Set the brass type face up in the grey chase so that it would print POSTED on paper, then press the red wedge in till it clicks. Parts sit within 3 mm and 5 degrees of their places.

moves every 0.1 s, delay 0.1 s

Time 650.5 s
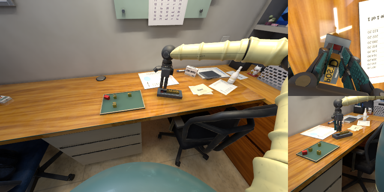C542 R540608398500600500521500598025e634529326

R499501499500500500500
R500499500
hold
hold
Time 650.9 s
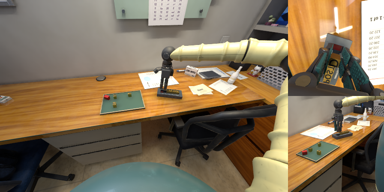C542 R541610398500600500518500598025e634529326

hold
R499499500
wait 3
R500503499
R501507499
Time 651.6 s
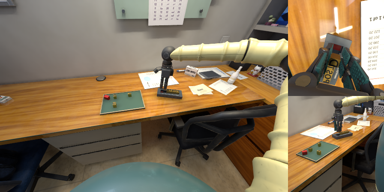C542 R541610398500600500519500598025e634529326

R501512500
R502515500
R502514500
R501511499
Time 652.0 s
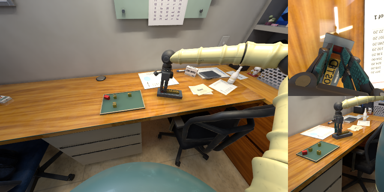C542 R542615398500600500519500598025e635531327

R501507499
R501505500
hold
R500502500500500500515
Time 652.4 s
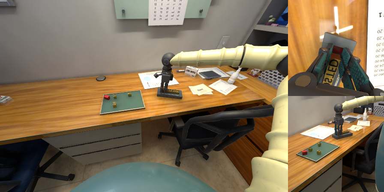C542 R542619398500600500519500598025e635533327

R500501499500500500509
hold
R500500500
hold
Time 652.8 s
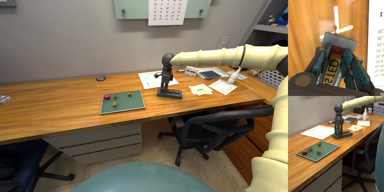C542 R542619398500600500519500598035e635533327

hold
R500495500
R499488500
R495477499500498500500
R488471498500496500510
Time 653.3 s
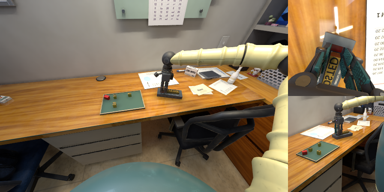C542 R542616398500600500518500598035e635532327

R471479495500490500500
R453492493500483499500
R441499491500478499500
R436500490500476500500
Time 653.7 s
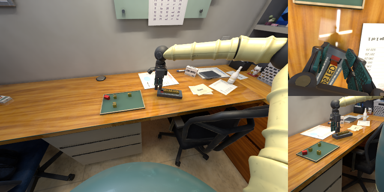C542 R527608396501600500499500600045e628528330

R434500489500476501500
R433500490500476501500
R434501490500476500500
R434500490500476500500
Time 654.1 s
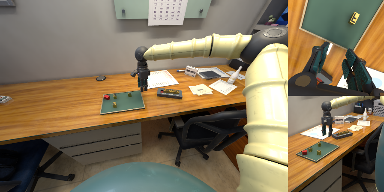C542 R498608391500600500463500593045e608527341

R434500490500475501500
R434500490500475501500
R435500490501476501500
R434500489501476501500
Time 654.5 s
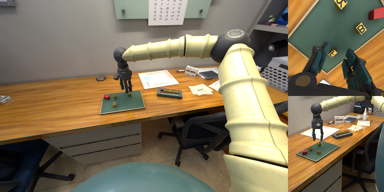C542 R469608387500600499431501572045e584529350

R435501489500476500500
R437502490500477500500
R450507493501482501500
R467512495501488501500
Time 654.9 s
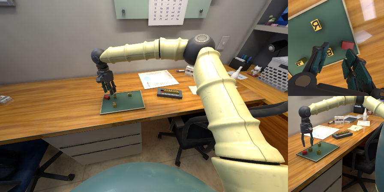C542 R441609383501600499410501544045e559533354

R485512498501494501500
R495509500
R500504500
hold
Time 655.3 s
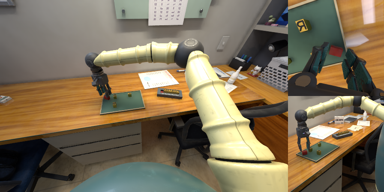C542 R435613382500600500407500536045e550537355

hold
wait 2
R501500500
hold
hold
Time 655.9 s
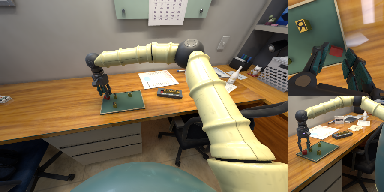C542 R435614382500600500407500537045e551537355

hold
R500504501500499500500
R500508501
R500512500
R499514499
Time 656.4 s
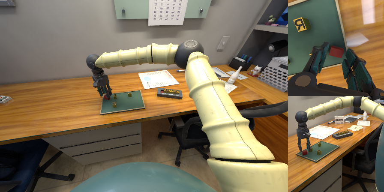C542 R435616382500600500407500536045e551538356

R500511499
R500507500
hold
hold
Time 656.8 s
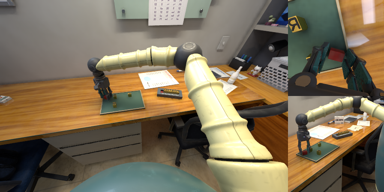C542 R435620382500600500407500536045e550541356

R500500500500499500460
R500500500500499500460
R500500500500500500460
hold
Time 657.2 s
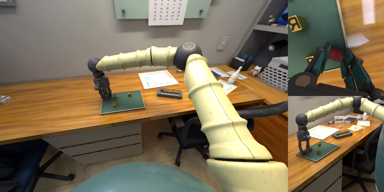C542 R435620382500600500406500535035e550541357

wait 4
R500495499
R500487499
R500472500
R504462501500502500500
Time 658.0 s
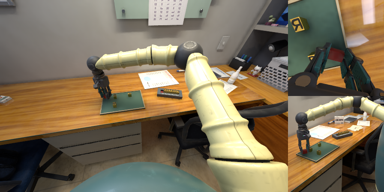C542 R435616382500600500406500535035e551540356

R518469503500507500500
R534484505499513500500
R551494508499519500500
R562498510499523499500
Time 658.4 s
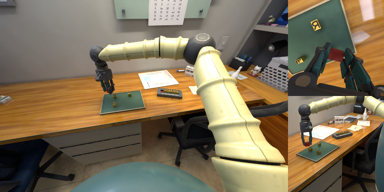C542 R445605384499600500412499548035e559533354

R566499511499525500500
R567499511500526500500
R568500511500526499500
R567499511499526499500
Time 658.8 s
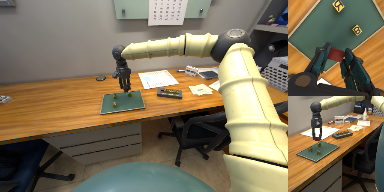C542 R475605388499600501437499578035e584529350

R567499511499526499500
R567500511500525499500
R567499510500525500500
R567499511500526500500
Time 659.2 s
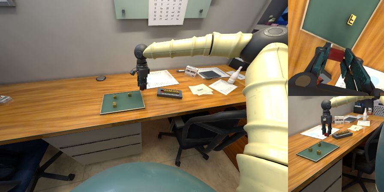C542 R500605392500600500467500594035e607526341

R566500511499526499500
R563500511499524499500
R550505508500519499500
R536510506500514499500e522508488
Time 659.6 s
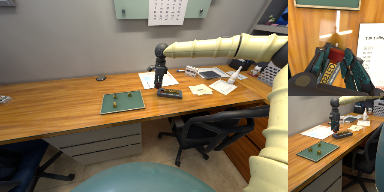C542 R533605398499600500509500600035e627527330

R518511503500508499500
R505508501
R500503500
hold
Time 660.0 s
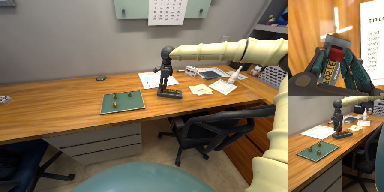C542 R540609398500600500519500598035e633529327

hold
R500504500
R500508500
R501512500
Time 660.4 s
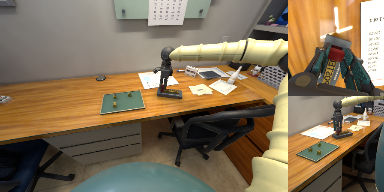C542 R540611399500600500519500598035e633529327

R501514500
R501514500
R500512500
R500508499
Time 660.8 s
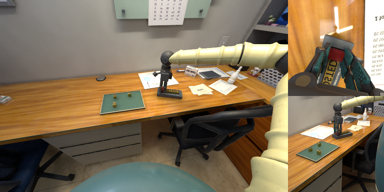C542 R540617399500600500518500598035e633532328

R500506499
R500504500
R500504500
hold
hold
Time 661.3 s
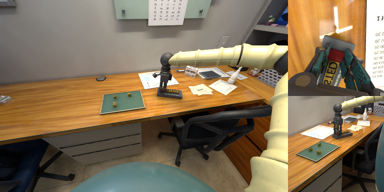C542 R540618399500600500518500598035e633533328

R500502500
R500500500
R500499500
R500498500
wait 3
R500498500500500500515
R500498500500500500513
hold
hold
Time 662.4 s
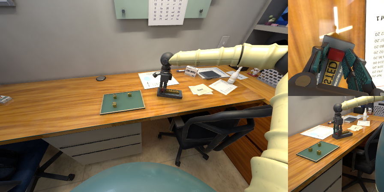C542 R540618399500600501518499598048e634532328

R500498500
R500493500
R500482499500500500540
R499468498500500500540
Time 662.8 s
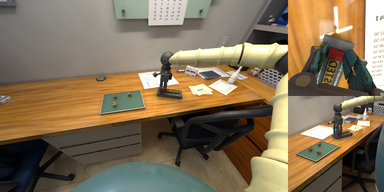C542 R540617399500600500518500598048e634532328

R498457494500500500540
R497452489500500500540
R497456486499500500531
R497465485
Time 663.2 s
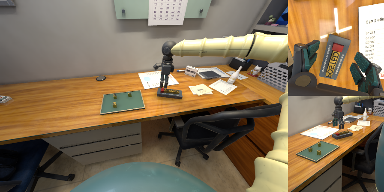C542 R540599396500600501518499598089e634524323

R497477489
R498487494
R499495497
R499499499500500500500
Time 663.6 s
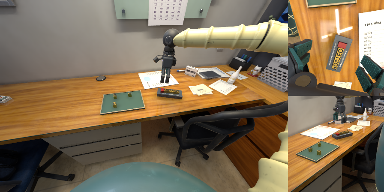C542 R539588392500600500518500598112e635519320

hold
hold
hold
hold
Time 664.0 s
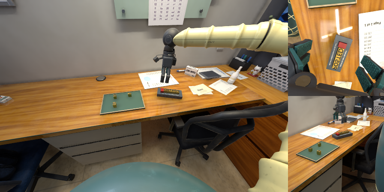C542 R539588391500600500518500598112e635519320

hold
R499500499
hold
hold
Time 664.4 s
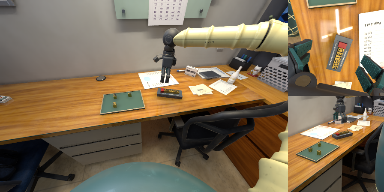C542 R539588391500600500518500598112e635519320

hold
hold
hold
hold
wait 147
done
